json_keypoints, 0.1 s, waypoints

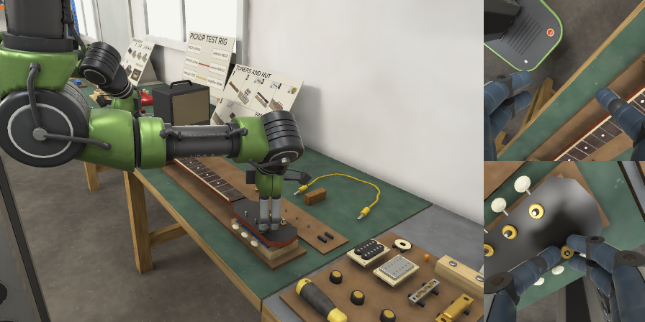R 390 -215 75, 0 0 -100, -45 -89 0, 6, tips 0 -12 145, 12 11 146, -12 11 147. L 222 187 150, 1 0 -100, 79 62 0, 65, tips 0 42 145, 12 -41 147, -12 -41 147. Base. Camera 13 -708 505, 49 77 -42, 85 -53 2
{"right": {"points": [389.5, -215.8, 195.1, 395.8, -203.9, 75.2, 384.0, -226.9, 75.0], "thumb": [0.0, -12.1, 145.1], "index": [11.5, 10.9, 146.3], "middle": [-11.5, 10.9, 146.8]}, "left": {"points": [221.5, 187.1, 270.2, 255.8, 213.1, 150.3, 188.8, 160.4, 150.0], "thumb": [0.0, 41.6, 145.4], "index": [11.5, -40.7, 146.7], "middle": [-11.5, -40.7, 146.9]}, "base": [0.0, 0.0, 0.000]}

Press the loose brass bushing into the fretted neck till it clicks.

{"right": {"points": [390.8, -215.0, 195.2, 395.5, -205.3, 75.1, 385.2, -225.9, 75.3], "thumb": [0.0, -11.1, 145.1], "index": [11.5, 10.3, 145.5], "middle": [-11.5, 9.9, 146.8]}, "left": {"points": [222.1, 187.1, 270.3, 256.6, 213.3, 150.3, 188.5, 160.4, 150.2], "thumb": [0.0, 41.9, 145.4], "index": [11.5, -41.5, 146.7], "middle": [-11.5, -41.0, 146.9]}, "base": [0.5, 0.0, 0.000]}
